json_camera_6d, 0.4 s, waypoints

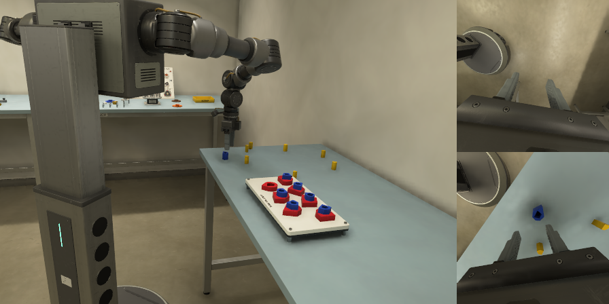R 4 -29 1492, -5 95 30, 32 -27 91, 52. L -714 -187 1609, -5 95 31, -12 -31 94, 56. Base. Camera 1357, 4 -95 -31
{"right": {"position": [0.004, -0.029, 1.492], "rotation": [-0.947, -0.139, 0.290, 0.318, -0.273, 0.908], "gripper": 0.052}, "left": {"position": [-0.714, -0.187, 1.609], "rotation": [-0.992, -0.010, -0.129, -0.120, -0.312, 0.943], "gripper": 0.056}, "base": [0.000, 0.000, 0.000]}

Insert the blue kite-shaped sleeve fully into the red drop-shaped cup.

{"right": {"position": [-0.011, -0.025, 1.517], "rotation": [-0.941, -0.143, 0.306, 0.335, -0.274, 0.901], "gripper": 0.052}, "left": {"position": [-0.714, -0.187, 1.609], "rotation": [-0.992, -0.010, -0.129, -0.120, -0.312, 0.943], "gripper": 0.056}, "base": [0.000, 0.000, 0.000]}
